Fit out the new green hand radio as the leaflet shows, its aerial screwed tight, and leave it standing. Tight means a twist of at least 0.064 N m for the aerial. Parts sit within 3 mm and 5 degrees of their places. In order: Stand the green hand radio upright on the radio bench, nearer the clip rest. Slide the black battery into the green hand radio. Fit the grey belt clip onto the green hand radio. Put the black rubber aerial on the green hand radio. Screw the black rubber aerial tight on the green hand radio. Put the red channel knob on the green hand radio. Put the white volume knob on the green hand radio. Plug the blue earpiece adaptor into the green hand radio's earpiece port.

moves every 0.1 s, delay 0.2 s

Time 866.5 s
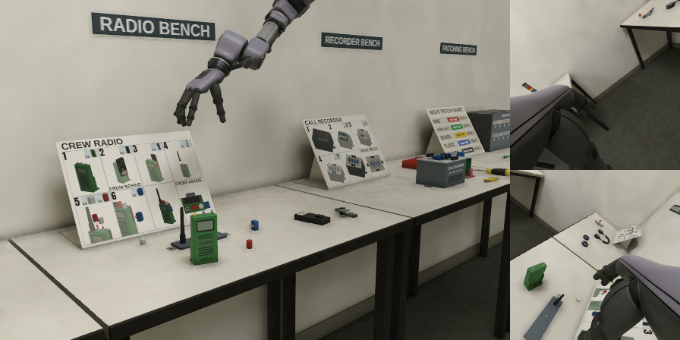C511 R470527573500600500425500434096t515488623i526605624m505606625r484606622l460602603e534440646 L578536362500600500575500566096t515512623i526395624m505394625r484394622l460398603e640485446

hold
B500500498
B499500493
B497500486
B495500479
B494500472
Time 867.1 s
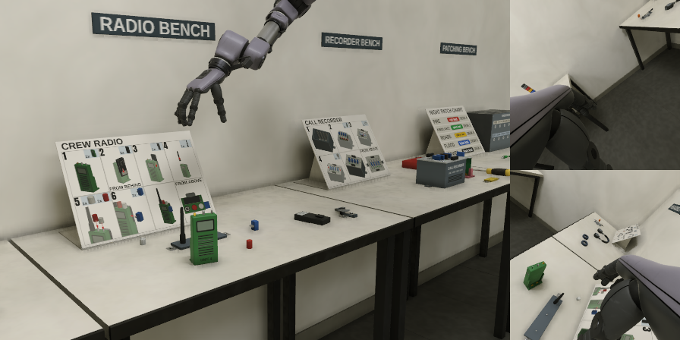C511 R471527576500600500423500436096t515488623i526605624m505606625r484606622l460602603e536440648 L575536364500600500577500564096t515512623i526395624m505394625r484394622l460398603e639485446

B493501465
B491501459
B490501451
B489500445
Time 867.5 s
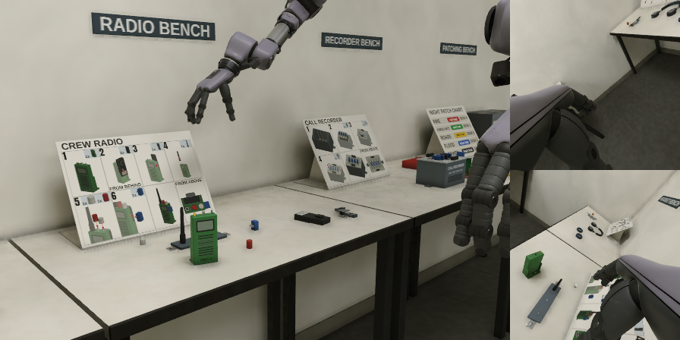C511 R477527592500600500418500443096t515488623i526605624m505606625r484606622l460602603e549440657 L561536370500600500582500557096t515512623i526395624m505394625r484394622l460398603e632485446

B488501440
B486501435
B485501430
B485501426
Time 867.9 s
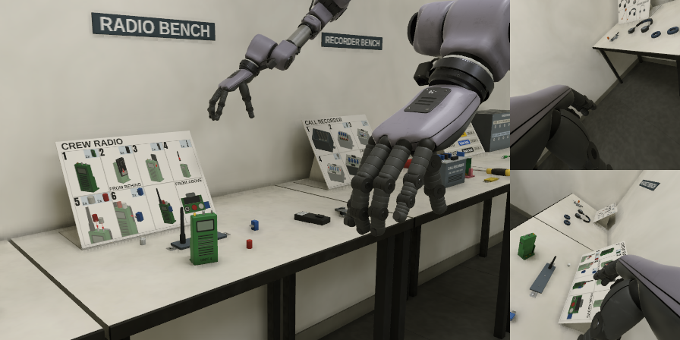C511 R492527618500600500409500458096t515488623i526605624m505606625r484606622l460602603e574440670 L537536385500600500591500542096t515512623i526395624m505394625r484394622l460398603e620485448

B484502422
B484502419
B483502416
B482502415
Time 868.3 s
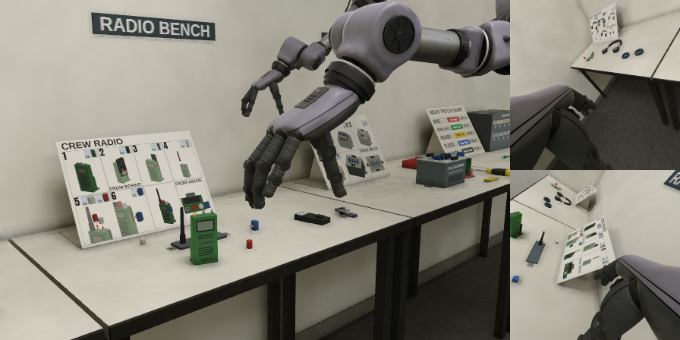C511 R518527648500600500402500479096t515488623i526605624m505606625r484606622l460602603e609440680 L511536411500600500598500521096t515512623i526395624m505394625r484394622l460398603e605485454

B481502412
B482502412
B482502412
B482502412
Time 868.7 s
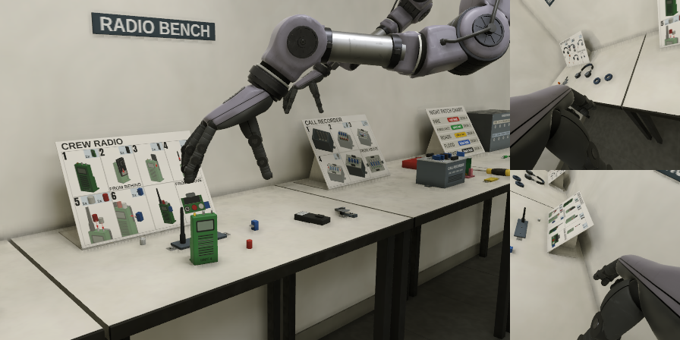C511 R555527674500600500400500504096t515488623i526605624m505606625r484606622l460602603e651440683 L488536447500600500600500496096t515512623i526395624m505394625r484394622l460398603e591485464

B482501412
B483501414
B483502415
B483502416
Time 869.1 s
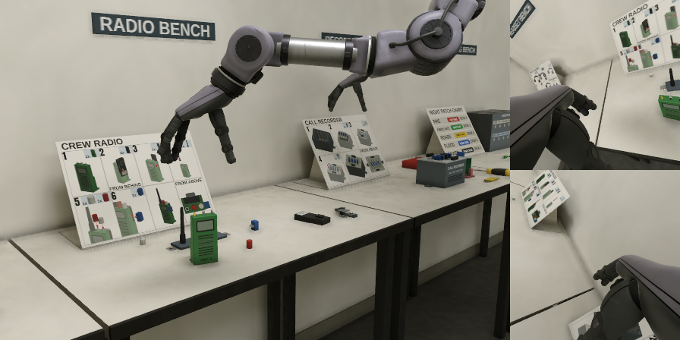C511 R596527690500600500404500529096t515488623i526605624m505606625r484606622l460602603e692440675 L475536487500600500596500471096t515512623i526395624m505394625r484394622l460398603e579485478

B483502419
B484501424
B485501427
B486501432
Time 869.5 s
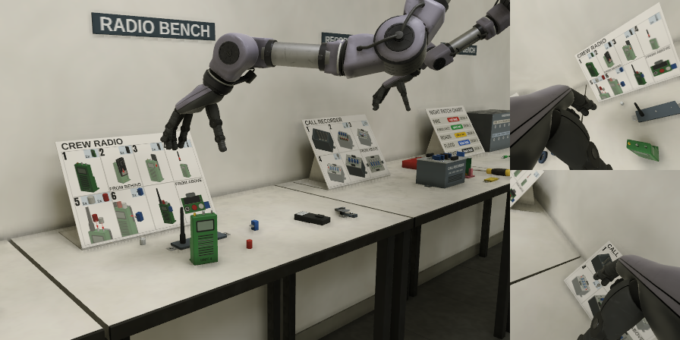C511 R638527695500600500413500550096t515488623i526605624m505606625r484606622l460602603e727440658 L473536525500600500586500450096t515512623i526395624m505394625r484394622l460398603e571485493

B487501437
B488501443
B490501449
B491501455
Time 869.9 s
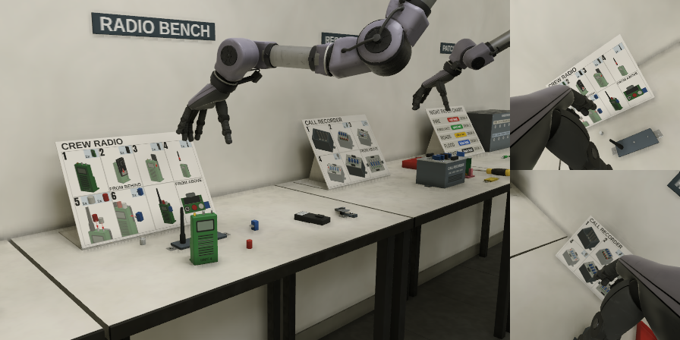C511 R670527692500600500424500565096t515488623i526605624m505606625r484606622l460602603e751440639 L477536555500600500576500435096t515512623i526395624m505394625r484394622l460398603e568485506

B492501461
B493500469
B495500475
B496500482
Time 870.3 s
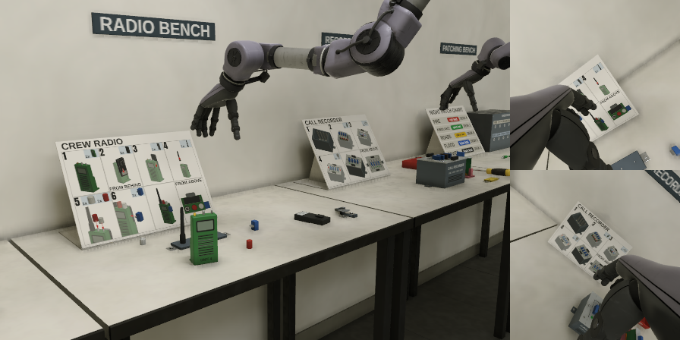C511 R690527687500600500432500574096t515488623i526605624m505606625r484606622l460602603e764440625 L482536574500600500568500426096t515512623i526395624m505394625r484394622l460398603e567485514

B498500489
hold
hold
hold
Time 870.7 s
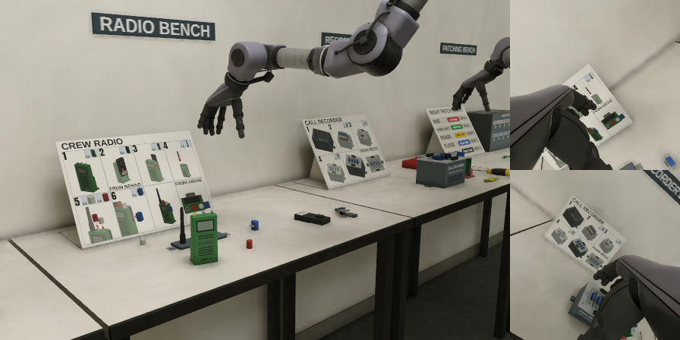C511 R696527685500600500435500576096t515488623i526605624m505606625r484606622l460602603e768440621 L485536579500600500565500424096t515512623i526395624m505394625r484394622l460398603e567485516

hold
hold
R497500506500505503500 L496496493500501498500
R491501513500510508500 L492491485500502495500
R476505518498515514500 L487482473501503492500
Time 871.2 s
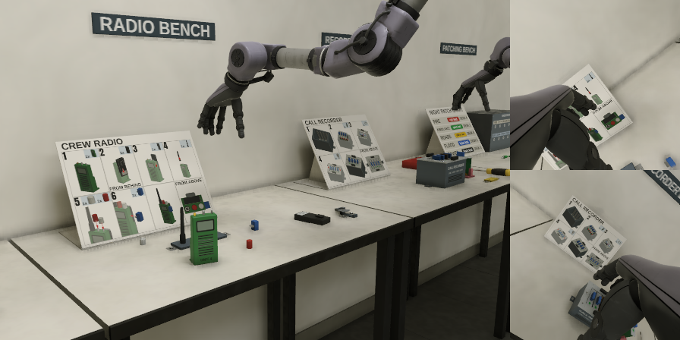C511 R696527686500600500435500576096t515488623i526605624m505606625r484606622l460602603e768442620 L485536579500600500565500424096t515512623i526395624m505394625r484394622l460398603e567485516

R462508521495517517500 L485475466502504488500
R447510518492514518500 L484466459504505486500
R437510514490509518500 L485457457507506485500
R433508508490503516500 L488453456508507486500
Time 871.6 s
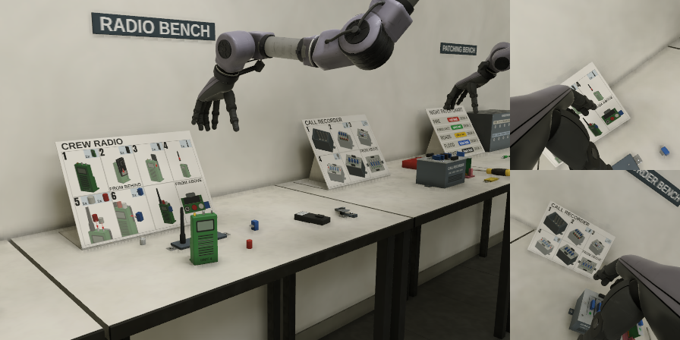C511 R685529693480598497453493588096t515488623i526605624m505606625r484606622l460602603e755469612 L480528568513599501561493421096t515512623i526395624m505394625r484394622l460398603e556477505

R431504505490499514500 L490451455509507487500
R431499503491497513500 L491450455509507489500
R431496500491495512500 L493451454508506491500
R432494497491493511500 L494453454507506494500
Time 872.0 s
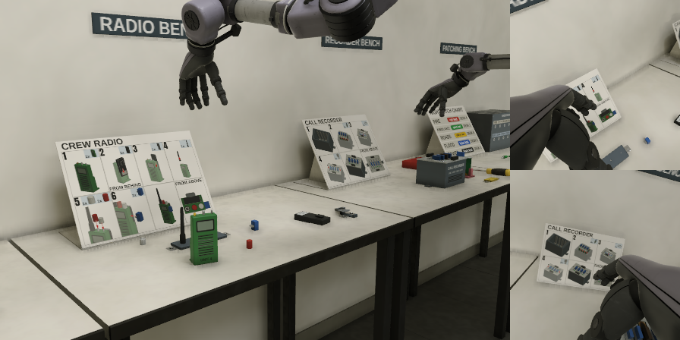C511 R656531696458589484457497590096t515488623i526605624m505606625r484606622l460602603e728486614 L476509550531595510552492415096t515512623i526395624m505394625r484394622l460398603e545462488

R433491495492492510500 L494456455506505496500
R435488493493492510500 L495461460505504498500
R434485491493491510500 L496466464504504500500
R436484489493491509500 L498476473
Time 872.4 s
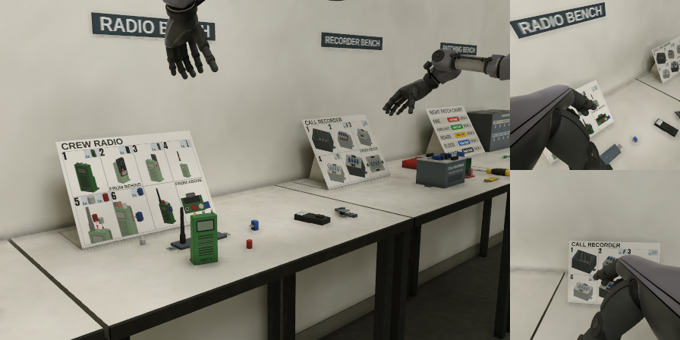C511 R628528694448579468449500586096t515488623i526605624m505606625r484606622l460602603e704490618 L474490532538591516544497410096t515512623i526395624m505394625r484394622l460398603e540447475

R436481487493490508500 L499484482501502500500
R436479483494490508500 L500492491
R439476481494490507500
R440475478494489507500
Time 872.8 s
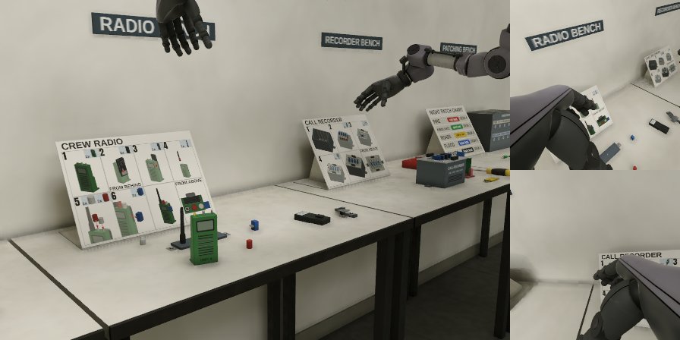C511 R600520688444568453437501578096t515488623i526605624m505606625r484606622l460602603e682486622 L473481523538591517541500409096t515512623i526395624m505394625r484394622l460398603e540440470

R440474476494488507500
R443473472495488506500
R448473470495489505500
R454475471496490504500
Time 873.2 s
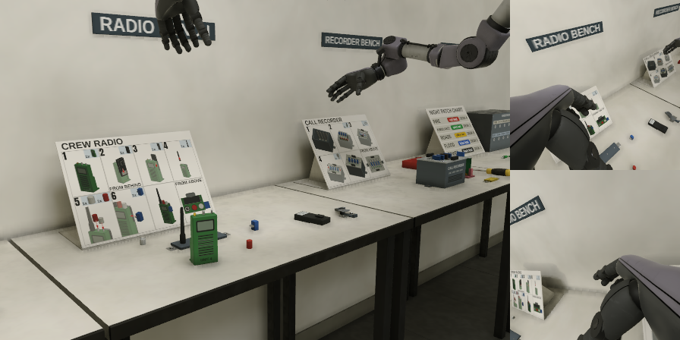C511 R575510678446557438425501566096t515488623i526605624m505606625r484606622l460602603e663478625 L473480522539591517541500409096t515512623i526395624m505394625r484394622l460398603e540440470

R460477473496490503500
R471483479497492502500
R481488485498495501500
R491495493
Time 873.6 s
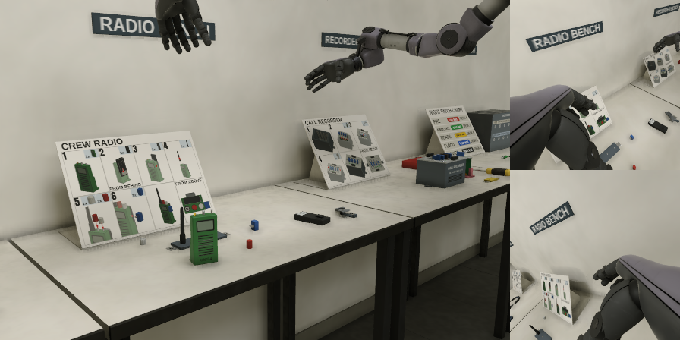C511 R557499666453551428416500554096t515488623i526605624m505606625r484606622l460602603e651470625 L473480522539591517541500409096t515512623i526395624m505394625r484394622l460398603e540440470

R497498498
hold
hold
hold
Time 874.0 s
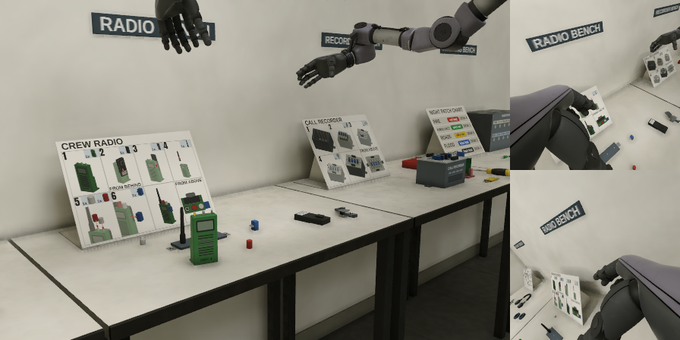C511 R554497663455550426415500552096t515488623i526605624m505606625r484606622l460602603e649468625 L473480522539591517541500409096t515512623i526395624m505394625r484394622l460398603e540440470

Lr500502500
Lr502520501l502508504
Lr504551487l508536505
Lr505561457l512560485
Lr502540448l510551457
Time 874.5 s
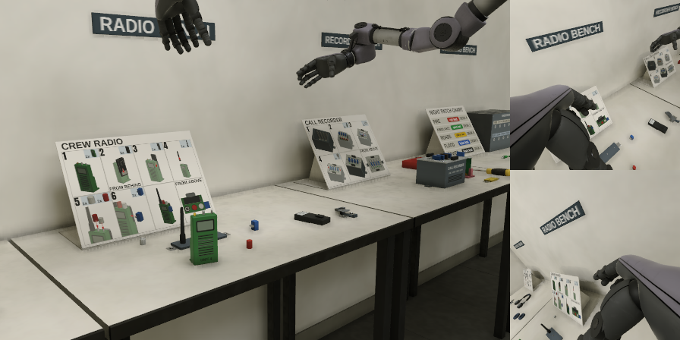C511 R554497663455550426415500552096t515488623i526605624m505606625r484606622l460602603e649468625 L473480522539591517541500409096t515512623i526395624m505394625r486420621l463412609e540440470

Lr500512463l504525456
Lr500502488
Lr500500495l500499491
Ll500499496
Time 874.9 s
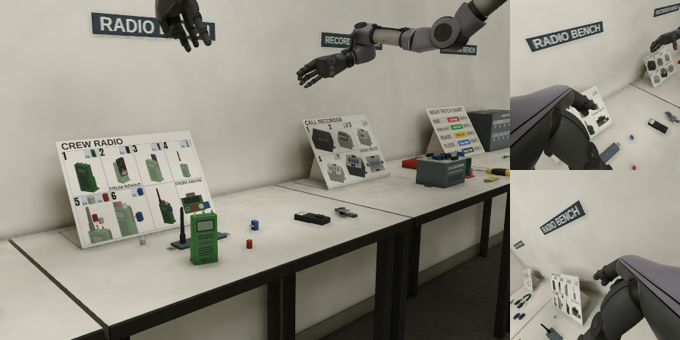C511 R554497663455550426415500552096t515488623i526605624m505606625r484606622l460602603e649468625 L473480522539591517541500409096t515512623i526395624m505394625r489460569l473463564e540440470

R500502500 L500502500
R500505500e500505500 L500505500e500506501
R500509500e500510500 L500510500e500510500
R500514500e500515500 L500514500e500515500
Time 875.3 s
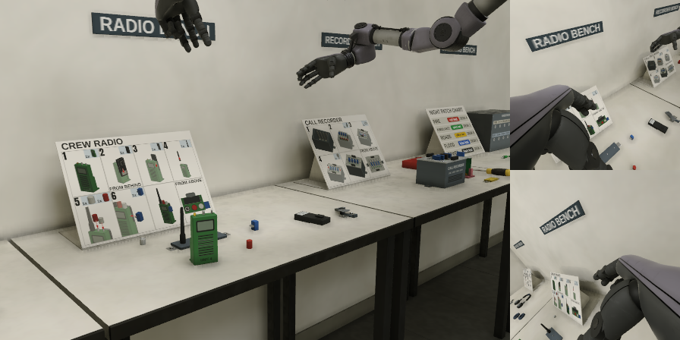C511 R554498663455550426415500552096t515488623i526605624m505606625r484606622l460602603e649469625 L473481522539591517541500409096t515512623i526395624m505394625r489460567l473462560e540440470

R500517500e500518500 L500516500e500517500
R500521500e500521500 L500520500e500521500
R500524500e500522500 L500524500e500523500
R500527500e500521501 L500527500e500524501
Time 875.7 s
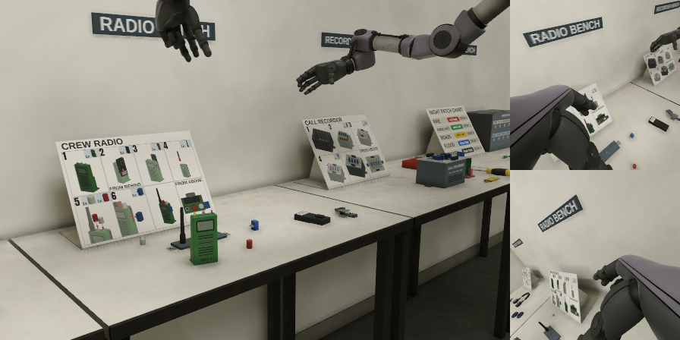C511 R554505663455550426415500552096t515488623i526605624m505606625r484606622l460602603e649476625 L473488522539591517541500409096t515512623i526395624m505394625r489460567l473462560e540448470

R500526500e500521501 L500527500e500524501
R500523500e500521500 L500523500e500522500
R500520500e500521500 L500520500e500520500
R500521500e500521500 L500520500e500521500
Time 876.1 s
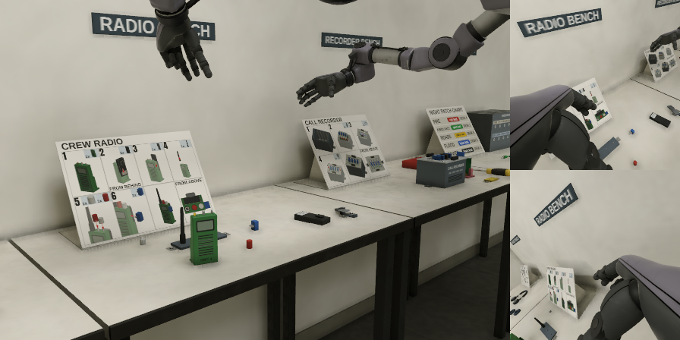C511 R554516663455550426415500552096t515488623i526605624m505606625r484606622l460602603e649485625 L473499522539591517541500409096t515512623i526395624m505394625r489460567l473462560e540457470

R500521500e500521500 L500522500e500521500
R500521500e500521500 L500521500e500521500
R500520500e500521500 L500520500e500521500
R500521500e500522500 L500521500e500521500
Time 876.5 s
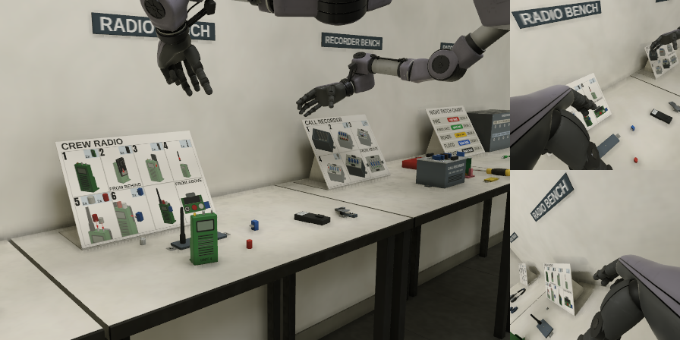C511 R554524663455550426415500552096t515488623i526605624m505606625r484606622l460602603e649493625 L473508522539591517541500409096t515512623i526395624m505394625r489460567l473462560e540466470

R500521500e500522500 L500521500e500521500
R500522500e500521500 L500522500e500522500
R500522500e500521500 L500521500e500521500
R500522500e500522500 L500521500e500522500
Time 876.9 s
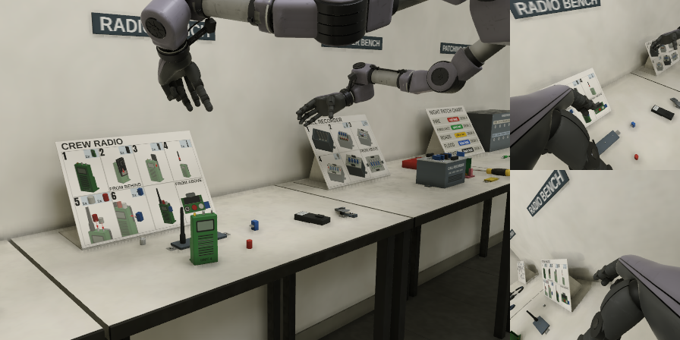C511 R554533663455550426415500552096t515488623i526605624m505606625r484606622l460602603e649502625 L473516522539591517541500409096t515512623i526395624m505394625r489460567l473462560e540475470

R500520500e500522500 L500520500e500521500
R500520500e500522500 L500520500e500521500
R500522500e500522500 L500522500e500522500
R500522500e500522500 L500522500e500522500
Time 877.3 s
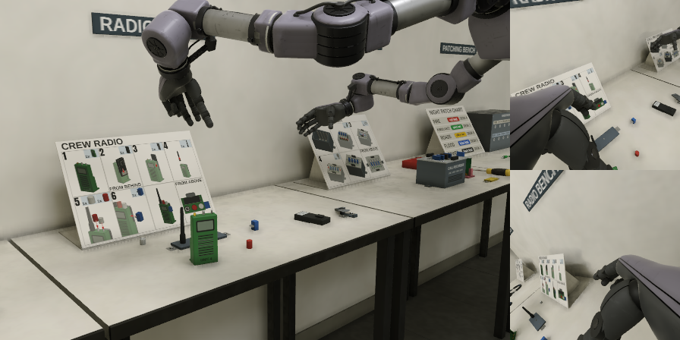C511 R554542663455550426415500552096t515488623i526605624m505606625r484606622l460602603e649511625 L473525522539591517541500409096t515512623i526395624m505394625r489460567l473462560e540484470

R500522500e500522500 L500523500e500522500
R500521500e500522500 L500521500e500521500
R500522500e500522500 L500522500e500522500
R500522500e500522500 L500522500e500522500
